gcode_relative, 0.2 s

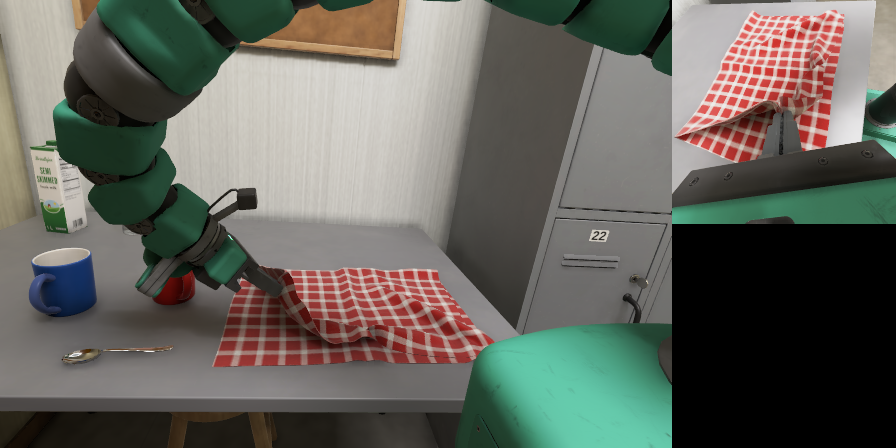R 412 348 95, 34 -66 -67, -89 -45 0, 2. Camera -80 302 362, 95 -9 -31, -7 -99 8

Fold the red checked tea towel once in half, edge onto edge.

G91 G1 X-8.9 Y10.6 Z-9.7 A-4.7 B-2.6 C-3.6 S0.0
